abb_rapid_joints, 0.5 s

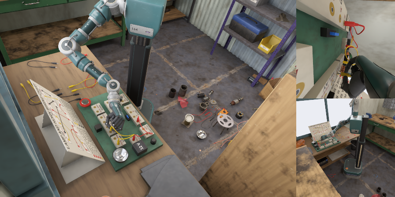R joints 54 31 -89 96 -15 -46 21, 623 2 847, 80 -29 -53, 38 92 6, 0, tips 17 35 107, 21 56 108, 7 45 63, -10 43 56, -22 42 51. Torso joints 720. Base. Camera 1211 182 1791, -67 -3 -74, -19 97 14
MoveAbsJ [54.0,30.7,-88.8,95.6,-14.6,-46.4,20.8], vmax, fine, tool0;
g_MoveTo 0.3;
Set_thumb [16.6,34.9,106.5];
Set_index [20.9,55.7,107.8];
Set_middle [6.5,44.7,62.6];
Set_ring [-10.3,43.4,55.9];
Set_little [-22.3,42.2,50.9];
Set_torso [720.2];
Set_base [0.0,0.0,0.0];

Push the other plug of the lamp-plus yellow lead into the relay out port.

MoveAbsJ [53.8,30.7,-88.8,95.2,-14.8,-46.1,20.9], vmax, fine, tool0;
g_MoveTo 0.0;
Set_thumb [20.0,49.0,98.4];
Set_index [21.2,42.8,98.9];
Set_middle [6.5,44.8,62.5];
Set_ring [-10.5,42.7,56.3];
Set_little [-22.0,42.3,51.0];
